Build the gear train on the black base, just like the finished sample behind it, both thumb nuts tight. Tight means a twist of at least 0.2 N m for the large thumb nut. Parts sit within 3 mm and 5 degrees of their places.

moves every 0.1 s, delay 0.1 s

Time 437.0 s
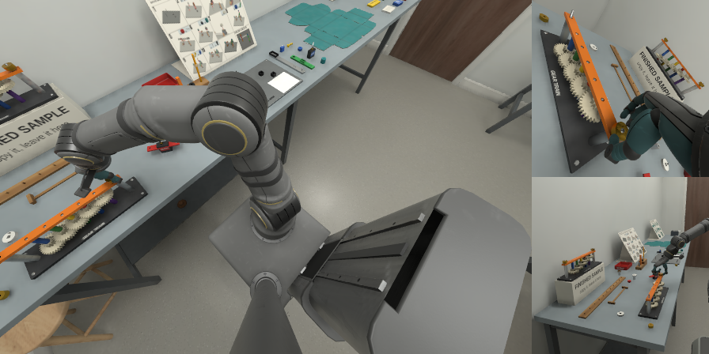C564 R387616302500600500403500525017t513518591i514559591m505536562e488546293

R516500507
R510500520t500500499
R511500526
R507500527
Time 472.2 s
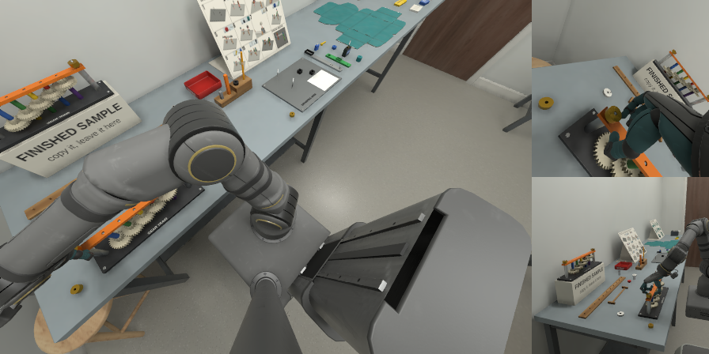C563 R391613263500600500418500558016t514519591i514558591m505536561e480547287

R484499483500493500500i500501501m500500501
R483500480500493500500e478511502
R495500479500493500500t504502499i500501500
R511500481500493500500
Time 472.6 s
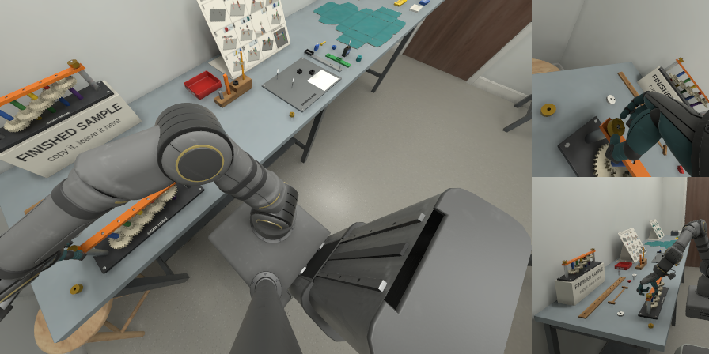C563 R386613258500600500414500551018t512517592i514559592m505536562e475549287

R518500495499493501500t503503498
R515499510499493501500t501501500
R515499521500493500500t499500500
R516500526500493499500
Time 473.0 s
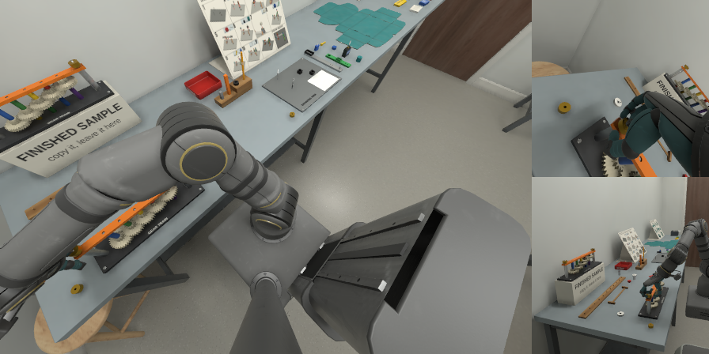C563 R390613256499600499410500544016t515520590i515562592m505536562e481546288

R503500525500493499500i499497499
R485500520500493500500i500495499
R481500505500493500500
R487500490500493500500i500499500
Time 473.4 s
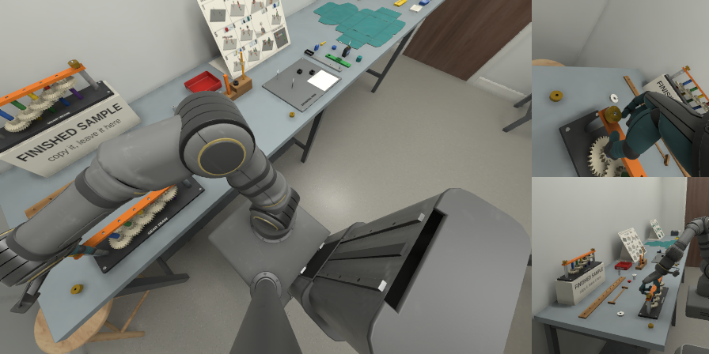C563 R390613263500600500407500537016t514520590i514559591m505536562e482546289

R489500480500493500500i500501500
R488500476500493500500
R500500477500493501500t504501500
R515500484500493501500t505502499
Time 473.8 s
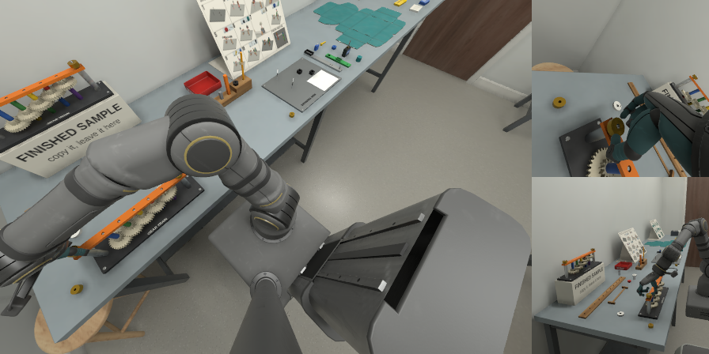C563 R386613257500600500405500530018t511517592i514559591m505536562e478548289

R518500499500493500500t503503499
R513499514500493500500t501501500
R510499524499493500500t499500500
R510500528499493500500
